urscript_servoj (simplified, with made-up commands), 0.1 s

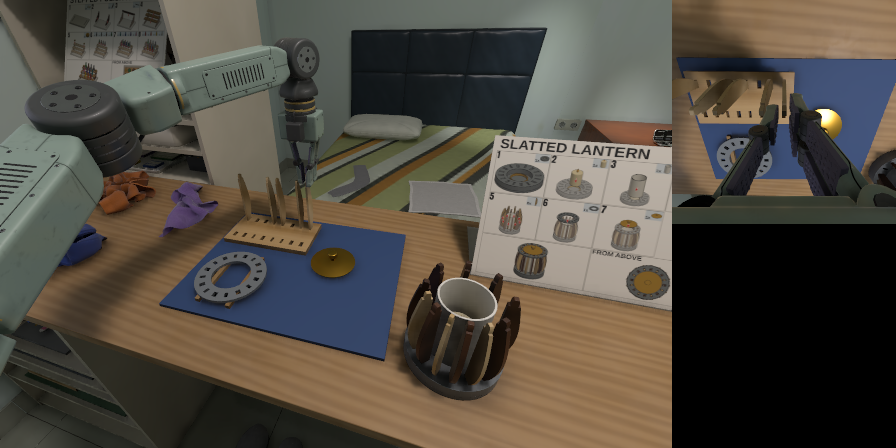R joints -17 109 97 55 71 95 -31, 868 -123 950, 0 0 -100, -10 -99 0, 12. Torso joints 619. Base. Camera 232 -313 1265, 81 16 -57, 17 -98 -2
servoj([-0.2988, 1.8994, 1.6884, 0.9514, 1.2350, 1.6656, -0.5446])
rq_move(229)
set_torso([0.619])
set_base([0.000, 0.000, 0.0000])

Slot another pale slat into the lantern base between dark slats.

servoj([-0.3059, 1.8873, 1.6931, 0.9729, 1.2407, 1.6477, -0.5557])
rq_move(255)
